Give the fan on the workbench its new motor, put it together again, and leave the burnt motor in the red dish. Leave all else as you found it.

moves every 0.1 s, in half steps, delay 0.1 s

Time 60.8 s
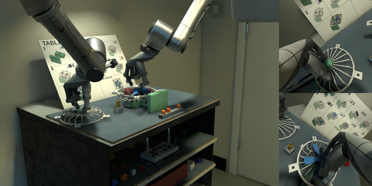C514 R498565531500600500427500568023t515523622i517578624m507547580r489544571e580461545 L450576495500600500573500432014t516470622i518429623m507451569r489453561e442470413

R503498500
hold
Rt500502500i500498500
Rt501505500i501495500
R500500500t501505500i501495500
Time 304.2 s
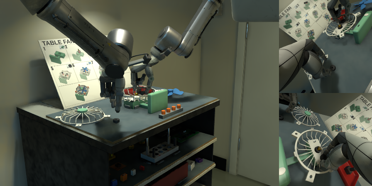C514 R503571537500600500401500514007t516533634i517565635m507548579r489543570e592462550 L481569482500600500538500407019t514474634i516425635m507454580r489456571e440468406

R501498498503618500500t502519494m500500497r500500497
R502498497503620500500t502520494m500500497r500500497e431528465
R502498497501620498500t502520494m500500497r500500497
R500498497502620497500t502520494m500500497r500501497e422538450
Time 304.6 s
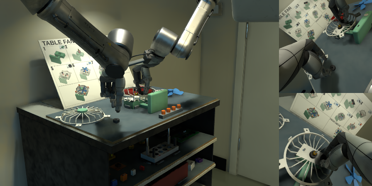C514 R503571537499600499443500582007t516532634i517563635m507548575r489543566e582464546 L481569482500600500538500407019t514474634i516425635m507454580r489456571e440468406

R500498497502620497500t502520494m500500497r500501497
R501498496502594497500t502520494m500500497r500501497
R501498496502546497500t502520494m500500497r500501498
Rt502519494m500500497r500501498
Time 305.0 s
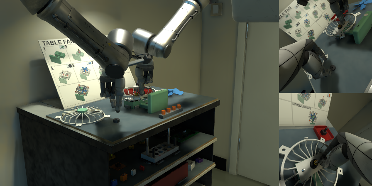C514 R504571537499600499520501598007t516533634i517563635m507548571r489544562e570473537 L481569481500600500538500407019t514474634i516425635m507454580r489456571e440468406

Rt502518494m500501497r500501499
R501498498500502500500t502518494r500502499
Rt502518494m500500499
Rt502518494
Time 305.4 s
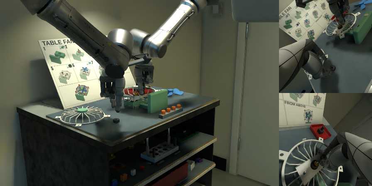C514 R504571537500600500525500597007t516533634i517564635m507549568r489545561e569474536 L481569482500600500538500407019t514474634i516425635m507454580r489456571e440468406

Rt501509497i502491497
Rt500499500i500499500r500499500
R500498500502472501500i500501500e507488508
R497498500502426501500t500499500e528466526
R500496500500394500500
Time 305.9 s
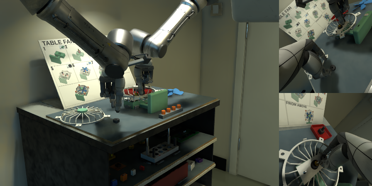C514 R503571537500600500518500598009t515532634i517566636m507549568r489546560e569473537 L481569481500600500538500407019t514474634i516425635m507454580r489456571e440468406

R503492500499382502500t500499500i500500499e563456546
R506492499499378502500t499497500i499504500e571458545
R506494499497378500500t499497500e569470538
R506500499497380500500e562484530
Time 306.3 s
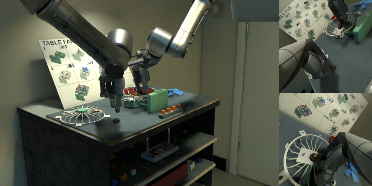C514 R503570536500600501440499580012t515529634i517567635m507549568r489546560e580463545 L481569481500600500538500407019t514474634i516425635m507454580r489456571e440468406

R503502500496380502500t500499500i500503500m500499505r500499505
R504502501496406502500t500502500i500502500r500497507
R508500503496452502500m500499508r500497507
Rr500499506
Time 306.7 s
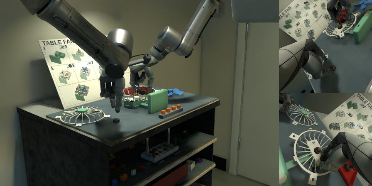C514 R503571536500600501401500511016t515528634i516572636m507547571r489544565e591461550 L481569482500600500538500407019t514474634i516425635m507454580r489456571e440468406

Rm500501504
Rm500500502
Rt500503500i500496500m499500504r500500501
R500498497t501505500i500494500r500500501
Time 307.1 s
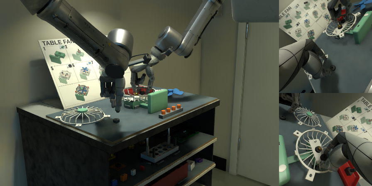C514 R503571536500600500400500505014t515529634i516572636m507547577r489543570e593462550 L481569482500600500538500407019t514474634i516425635m507454580r489456571e440468406

hold
R500498497500502500500t500499500i501494500m500500501
R501498498t500499500i501494500
Rt501508498i501493498m500500499r500500499
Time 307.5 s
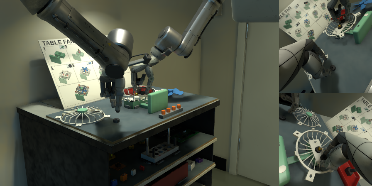C514 R503571536500600499400500506009t515531635i517567636m506547580r489543571e592462550 L481569482500600500538500407019t514474634i516425635m507454580r489456571e440468406

R501498498502528501500t502516496i502488495m500500497r500500497
R501498498500574500500t501515496i502487495m500500496e470496490
R501498498500606500500t501515496r500500497
R501498498503618500500t501517495i502486495m500500497r500500497e438514472
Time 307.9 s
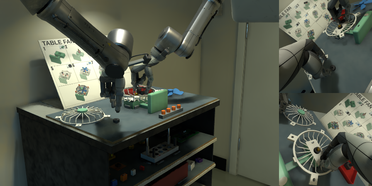C514 R503571536500600499405500530007t516532634i517564635m507547578r489543569e590462550 L481569482500600500538500407019t514474634i516425635m507454580r489456571e440468406

R502498497503620500500t502519494i502485494m500500497r500500497e427522464
R501498498502620497500t502520494m500500497r500500497
R501498498502620497500t502520494m500500497r500501497e427542451
R502498497502620497500t502520494m500500497r500501497
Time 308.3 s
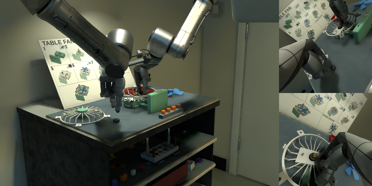C514 R503571537499600499462501592007t516532634i517563635m507547574r489543565e578466544 L481569482500600500538500407019t514474634i516425635m507454580r489456571e440468406

R501498496502594497500t502520494m500500497r500501497e443538453
R501498496502546497500t502520494m500500497r500501498
Rt501518494i503484494m500500497
Rt501518494i503483494m500501497r500502499
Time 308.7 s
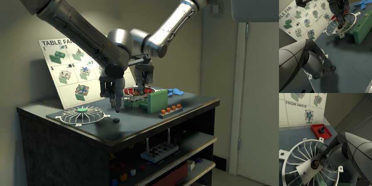C514 R504571536500600500525500597006t516533634i517564635m507548571r489545561e569473536 L481569482500600500538500407019t514474634i516425635m507454580r489456571e440468406

Rt501518495
Rt500509497i501491497m500501500r500500499
Rt500499500i499500500m500499502r500499501
R500496500502474501500
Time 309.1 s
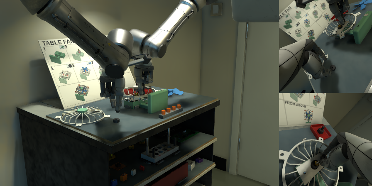C514 R504571536500600500525500597007t516533634i517565635m507549568r489546560e568473536 L481569481500600500538500407019t514474634i516425635m507454580r489456571e440468406

R499496502502428501500i500501500
R502496501499394502500t500499500e551460542
R503492500497382500500
R506492499499380502500t500497500i500503500e565456543
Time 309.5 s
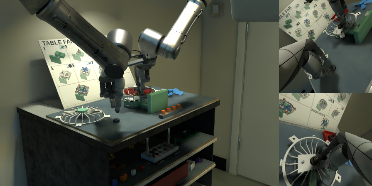C514 R502570536500600501470499595010t515530634i517566635m507547570r489545561e574468541 L481569481500600500538500407019t514474634i516425635m507454580r489456571e440468406

R506496499499380502500e569470538
R506500499497380500500
R504502501496378502500e557502524
R507502501496404502500t500501500i499502500m500500502r500499503
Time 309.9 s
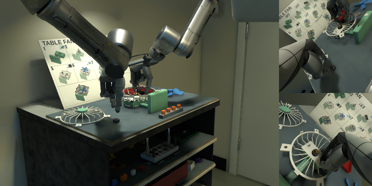C514 R502570536500600501407500537014t515528634i517569635m507547570r489545561e587461548 L481569482500600500538500407019t514474634i516425635m507454580r489456571e440468406

R509502502497452500500m500499505r500498504
Rm500500505r500499506
Ri500501500m500500505r500499506
Rm500500505
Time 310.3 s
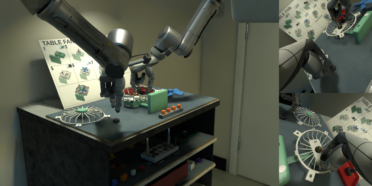C514 R503571536500600500400500505014t515529634i516572635m507547574r489544567e592461550 L481569482500600500538500407019t514474634i516425635m507454580r489456571e440468406

Rt500504500i500496500m500500505r500500503
Rt501505500i500495500r500500502
R501498498t501505500i500495500
R501498498499502502500t500500499i501494500
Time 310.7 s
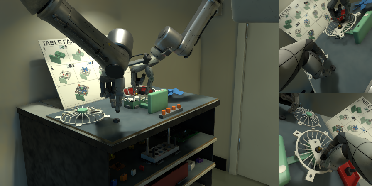C514 R503571536500600500400500505010t515532635i516568636m507547580r489543571e592462550 L481569482500600500538500407019t514474634i516425635m507454580r489456571e440468406

Ri501494500
R501498498t500503499i500498499
R501498498500528500500t501511498i501492497m500500499r500500499
R501498498500574500500t502518496i502486495m500500496r500500497
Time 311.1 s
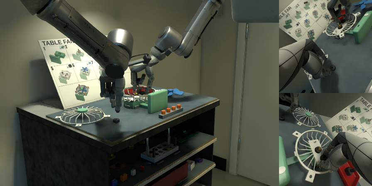C514 R503571537499600499400499509009t515531634i517565636m507547580r489543571e593462550 L481569482500600500538500407019t514474634i516425635m507454580r489456571e440468406

R501498498500606500500t502521494i503483494e447502480
R501498498501618498500t502521494m500500496r500500497
R500498497502620497500t502521494m500500497r500500497e425524463
R501498496502620497500t502521493m500500497r500500497
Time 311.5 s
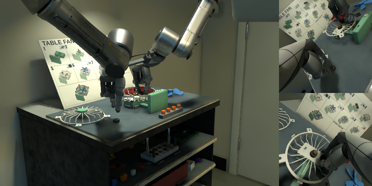C514 R503571537499600498434500575007t516532634i517563635m507547575r489543568e585463547 L481569482500600500538500407019t514474634i516425635m507454580r489456571e440468406

R501498496504620498500t502521493m500500497r500500497e427542451
R500498497504620498500t502521493m500500497r500501497
R501498496502594497500t502521493m500500497r500501497e444538454
R501498496502546497500t502520494m500500497r500501497
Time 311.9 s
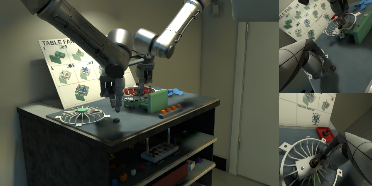C514 R504571537498600499505501600007t516533634i517563635m507547572r489544564e572471539 L481569482500600500538500407019t514474634i516425635m507454580r489456571e440468406

Rt502519494m500500497
R500496500501502498500t502519494m500501498r500501498
Rt502519494m500501498
R498498499t502519494r500502499
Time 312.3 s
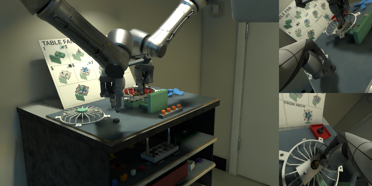C514 R504571536500600500526500597006t516534634i517564635m507548568r489545561e568473536 L481569482500600500538500407019t514474634i516425635m507454580r489456571e440468406

Rt501510497i501491497r500501500
Rt500499500i500499500m500499501r500499501
R500498500499472502500i500501500
R499496502499426502500t500499500e532470530
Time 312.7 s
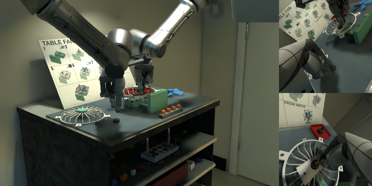C514 R503571536500600501524499597008t516533634i517566636m507548568r489545561e568473536 L481569481500600500538500407019t514474634i516425635m507454580r489456571e440468406

R500496500499392502500
R503492500499382502500t500499500i500500499e561456545
R506492499499380502500t500497500i500504500e570458544
R503494500499380502500t500497499e567468537
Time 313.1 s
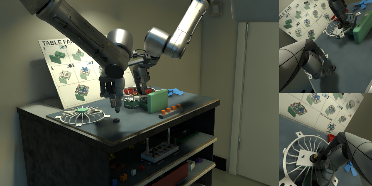C514 R502570536500600501450500586010t515530634i517566635m507547569r489545561e577465543 L481569481500600500538500407019t514474634i516425635m507454580r489456571e440468406

R504500498498378503500t500497499
R504502501496380502500t500499500i500502500m500500502r500500502
R509504502497406500500t500501501m500500503r500499503
R507502501497452500500t500502501i499501500m500500506r500499506
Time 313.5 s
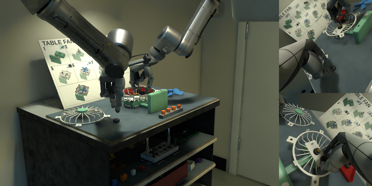C514 R503570536501600501402500518015t515527634i517571635m507547570r489545562e590461549 L481569482500600500538500407019t514474634i516425635m507454580r489456571e440468406

Ri499501500m499500507r500499506
Rm499500503r500500505
R502496501499500502500m500500502r500500504
R502498501m500500502
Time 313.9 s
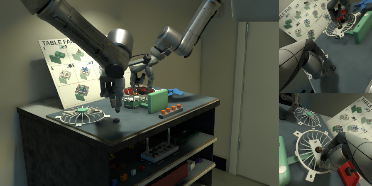C514 R503571536500600500400500505014t515529634i516572635m507547576r489544569e592462550 L481569482500600500538500407019t514474634i516425635m507454580r489456571e440468406

hold
Rt501504500i500496500m500500504
Rt501506500i500495500
Ri500495500
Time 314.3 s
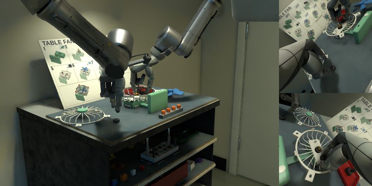C514 R503571536500600500400500505012t515531635i516571636m507547579r489544571e593462550 L481569482500600500538500407019t514474634i516425635m507454580r489456571e440468406

R501498498500502500500t500500499i500495500
Rt500500499i501495500
Rt500502500i500498500
R501498498502528501500t501511498i501494498m500500499r500500499e484496495
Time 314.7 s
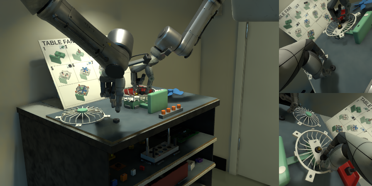C514 R503571536500600499400500506009t515531634i517566636m507547580r489544571e593462550 L481569482500600500538500407019t514474634i516425635m507454580r489456571e440468406

R501498498500574500500t502518495i502487495m500500496r500500497
R501498498500606500500t502522493i503483493
R501498498500618500500t502522493m500500496r500500497e444520474
R501496498503620500500t502522493m500500497r500500497e433526466
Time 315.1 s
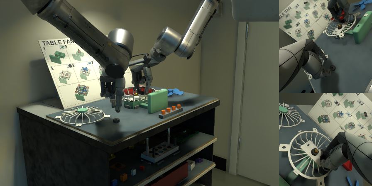C514 R503571537499600498419500559006t516533634i517564635m507547577r489544568e588462549 L481569482500600500538500407019t514474634i516425635m507454580r489456571e440468406

R500496497504620498500t502520494i502486495m500500497r500500497e425534457
R500498497502620497500t502521494m500500497r500500497e422540450
R500498497502622497500t502521493m500500497r500501497
R500496497502594497500t502522493m500500497r500501497
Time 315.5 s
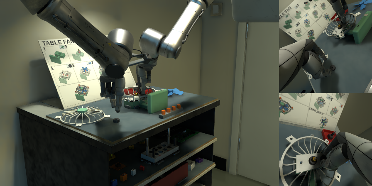C514 R504571537499600499494501600007t516532635i517563635m507547573r489544564e575468541 L481569482500600500538500407019t514474634i516425635m507454580r489456571e440468406

R500496497502546497500t502521493m500500497r500501497
Rt502520493i503484494m500500497r500501498
Rt502519494m500501497
Rt502519494r500502499
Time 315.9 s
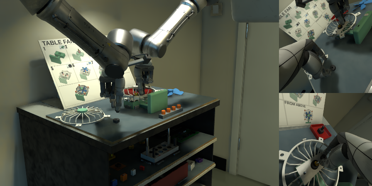C514 R504571536500600500525500597006t516534634i517565635m507547569r489545561e569474536 L481569482500600500538500407019t514474634i516425635m507454580r489456571e440468406

R503498500500500500500t502519494
Rt502519494
Rt502519494
Rt502519494
R503498500t502519494
Rt502519494
Rt502519494
Rt502519494
Rt502514496i502488496
R500498500t500504499i500497499
R499496502502490501500t500499500i500501500
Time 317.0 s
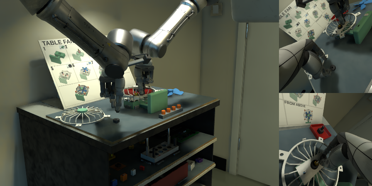C514 R504571536500600500525500597007t516534634i518565635m507548568r489547560e569474536 L481569481500600500538500407019t514474634i516425635m507454580r489456571e440468406

R498496503502446501500
R499496502500404500500e546466538
R503496500499384502500t500500499i500501500e559454545
R504492501499380502500t500498500i500503500
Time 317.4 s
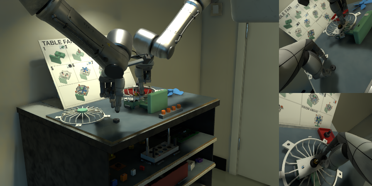C514 R503571537500600501489499599010t515531635i518566635m507548568r489547560e573470540 L481569481501600500538500407019t514474634i516425635m507454580r489456571e440468406

R506494499499378502500t500498499i500504500e569462541
R504498501499378502500
R504502498497380500500t500499500
R506502499496390502500
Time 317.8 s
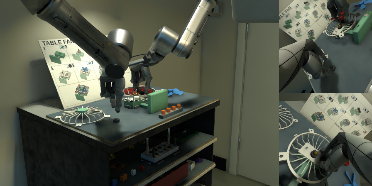C514 R502570536500600501416499554015t515528634i518570635m507548568r489547560e586462548 L481569482500600500538500407019t514474634i516425635m507454580r489456571e440468406

R507502501496432502500t500501500i499501500m500499503r500499502
Rm500499506r500497506
Ri499501500m500498508r500497507
Rt500501500m499500506r500498507
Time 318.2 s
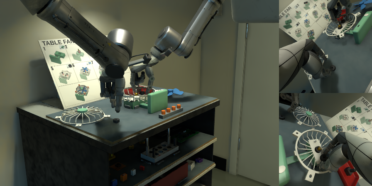C514 R503571537500600500400500506015t515528634i517571635m507547571r489546563e593462550 L481569482500600500538500407019t514474634i516425635m507454580r489456571e440468406

Rm499501504r500499505
Rt500499500m499501505r500500504
Rt500503500i500497500m500500504
Rt501504500i500496500
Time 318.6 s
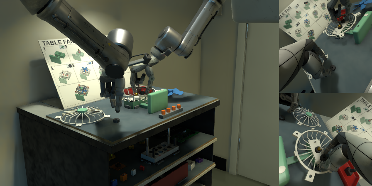C514 R503571536500600500400500506014t515529634i516572635m507547578r489543571e593463550 L481569482500600500538500407019t514474634i516425635m507454580r489456571e440468406

R502498497i500495500
Rt500499500i500495500
Ri501495500
R501498498500502500500i500497500
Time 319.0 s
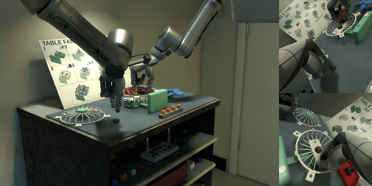C514 R503571536499600500400499506010t515531634i517567636m507547580r489544572e593463551 L481569482500600500538500407019t514474634i516425635m507454580r489456571e440468406

R501498498500532500500t501507499i501493498m500500499r500500499e484494495
R501498498500578500500t501513497i501489496m500500496r500500497
R501498498500610500500t501512497e452506481
R503498500501620498500t501513496i502490496m500500496r500500497
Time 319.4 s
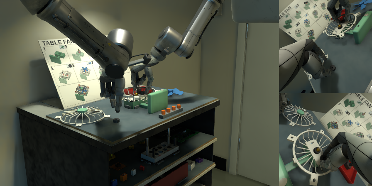C514 R503571536499600499405500532008t515531634i517564635m507547579r489544570e591462550 L481569482500600500538500407019t514474634i516425635m507454580r489456571e440468406

R501498498502620497500t501515496i502488496m500500497r500500497e430528463
R502498497502620497500t501517495i502487495m500500497r500500497e423534456
R502496497504620498500t501518495i502485495m500500497r500500497
R501496496504620498500t502518494m500500497r500500497e432546447
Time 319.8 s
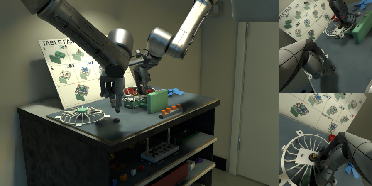C514 R503571537499600498464501593007t515532634i517563635m507547574r489544566e579467544 L481569482500600500538500407019t514474634i516425635m507454580r489456571e440468406

R501496496502590497500t502518494m500500497r500501497
R501498496502542497500t502518495i503485494m500500497r500501497
Rt501517495m500500497
Rt501517495m500501497r500501498
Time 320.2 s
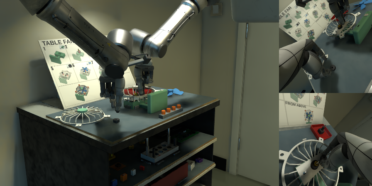C514 R504571536500600500525500597007t516533634i517564635m507547571r489545563e569474536 L481569482500600500538500407019t514474634i516425635m507454580r489456571e440468406

Rt501516495
Rt501508498i501493498m500501500
Rt500499500i499500500m500499502r500499501
R500496500500468500500
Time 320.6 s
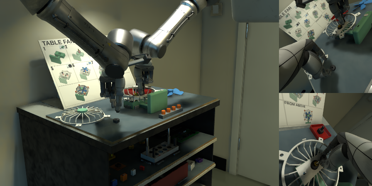C514 R504571536500600500526500597008t516533634i518564635m507549568r489546561e569474536 L481569481500600500538500407019t514474634i516425635m507454580r489456571e440468406

R499496502500422500500i500501500e532468530
R502496501499392502500t500499500
R503494500499380502500t500499500i501501500e563454546
R506492499499378502500t500498500i500503500
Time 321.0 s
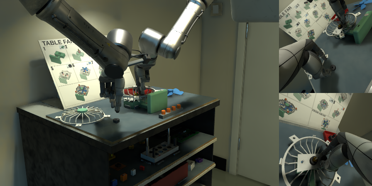C514 R502571536500600501468500595011t515530634i518566635m507547570r489544562e575469541 L481569481501600500538500407019t514474634i516425635m507454580r489456571e440468406

R506494499497378500500e567466537
R504500498497380500500
R504502498496380502500
R507504501496410502500i499502500m500500502r500500503
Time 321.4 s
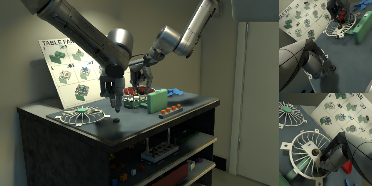C514 R502570536501600501411500545013t515528634i518569635m507547570r489544562e587461549 L481569482500600500538500407019t514474634i516425635m507454580r489456571e440468406

R508500503498456503500t500501500i499503500r500499506
Rm500500507r500499506
Rr500499506
Rm500500505
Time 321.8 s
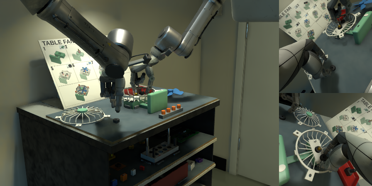C514 R503571536500600500400500505014t515529634i517572636m507547575r489543568e593462550 L481569482500600500538500407019t514474634i516425635m507454580r489456571e440468406

hold
Rt500501500i499498500m499500503r500500501
R501498498t501504500i500495500
R501498496500502500500i500495500m500500502
Rt501504501i501494500
